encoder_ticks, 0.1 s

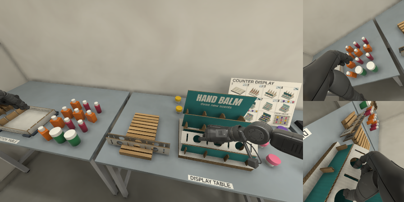R joints 63 84 -85 117 95 -30 -60, 396 -309 965, 40 -9 -91, 25 97 2, 36, tips 15 12 124, 15 80 126, 6 45 63, -10 43 56, -22 42 51. L joints 68 96 -41 118 90 -78 25, 357 429 1216, 1 0 -100, -100 0 -1, 96, tips 15 12 123, 21 -106 124, 4 -106 125, -13 -107 122, -28 -104 102. Torso joints 387. Base. Head -3 39. Camera 76 -5 1491, 78 -5 -62, -6 -100 0
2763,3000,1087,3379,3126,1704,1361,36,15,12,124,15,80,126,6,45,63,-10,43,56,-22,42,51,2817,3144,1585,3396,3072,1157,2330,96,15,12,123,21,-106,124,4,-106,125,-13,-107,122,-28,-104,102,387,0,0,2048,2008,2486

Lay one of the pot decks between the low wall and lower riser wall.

2756,2997,1083,3376,3121,1713,1360,21,16,26,123,16,67,124,6,45,63,-11,44,55,-21,41,51,2817,3144,1585,3396,3073,1157,2330,96,15,12,123,21,-106,124,4,-106,125,-13,-107,122,-28,-104,102,387,0,0,2048,2008,2486
